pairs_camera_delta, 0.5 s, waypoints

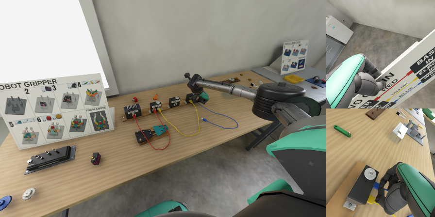R 226 -37 782, -14 66 74, 93 -17 33, 0, tips 17 41 106, 19 51 108, 6 45 63, -10 43 56, -22 41 51. L -608 274 -89, 12 72 68, 99 -3 -15, 0, tips 13 -39 124, 16 -52 126, 3 -51 125, -13 -50 122, -27 -53 109. Base. Camera 535, 3 -72 -69

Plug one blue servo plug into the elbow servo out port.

R: position x=+2 y=+1 z=+0 rotation rx=+0.1 ry=-0.4 rz=+0.0 thumb thumb_x=+3 thumb_y=+12 thumb_z=-7 index index_x=+3 index_y=-13 index_z=-9 middle middle_x=+0 middle_y=+0 middle_z=+0 ring ring_x=+0 ring_y=+0 ring_z=+0 little little_x=+0 little_y=+1 little_z=-1 | L: position x=-1 y=-2 z=+1 rotation rx=-0.2 ry=+0.0 rz=+0.0 thumb thumb_x=+2 thumb_y=-19 thumb_z=-8 index index_x=+3 index_y=+16 index_z=-6 middle middle_x=+1 middle_y=+3 middle_z=-2 ring ring_x=+0 ring_y=+1 ring_z=-1 little little_x=+0 little_y=+0 little_z=+0 | base forward=+0 left=+0 turn_left=+0.1
